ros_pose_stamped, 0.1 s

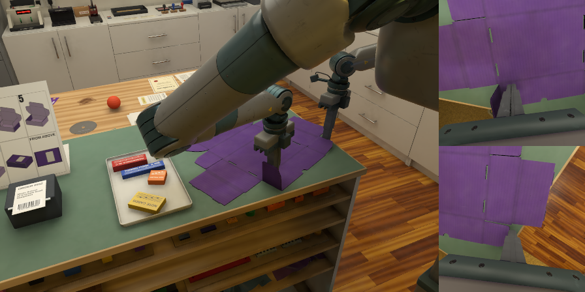R 483 -233 15, -3 12 -99, 21 -97 -13, 0. L 426 59 15, 2 -6 -100, 21 -97 6, 0. Base. Camera -184 626 662, 71 -44 -55, -54 -84 -3
right_pose: {position: {x: 0.4831, y: -0.2335, z: 0.0150}, orientation: {x: -0.992, y: -0.107, z: 0.008, w: 0.063}}
right_gripper: {position: 0.0000}
left_pose: {position: {x: 0.4262, y: 0.0589, z: 0.0147}, orientation: {x: 0.994, y: 0.108, z: 0.005, w: 0.029}}
left_gripper: {position: 0.0005}
base: {forward: 0.0000, left: 0.0000, turn_left: 0.000}

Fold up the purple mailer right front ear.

right_pose: {position: {x: 0.4829, y: -0.2293, z: 0.0200}, orientation: {x: -0.989, y: -0.107, z: 0.009, w: 0.102}}
right_gripper: {position: 0.0050}
left_pose: {position: {x: 0.4251, y: 0.0582, z: 0.0037}, orientation: {x: 0.994, y: 0.109, z: 0.004, w: 0.033}}
left_gripper: {position: 0.0050}
base: {forward: 0.0000, left: -0.0001, turn_left: 0.000}
